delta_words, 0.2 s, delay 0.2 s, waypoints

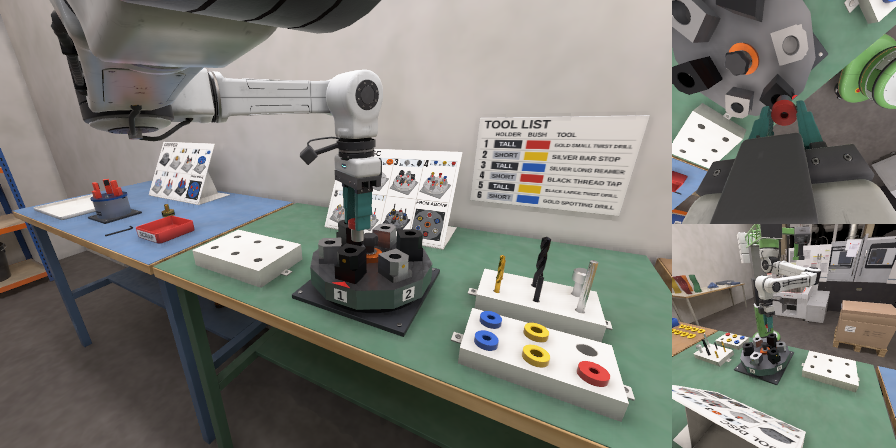R 33 210 566, 0 100 0, 40 0 -92, 35. Base. Camera 415, -1 36 93, 100 4 0

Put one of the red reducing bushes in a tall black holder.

R left 15 down 21 away 8 tipaway 0 close 35 B500500500
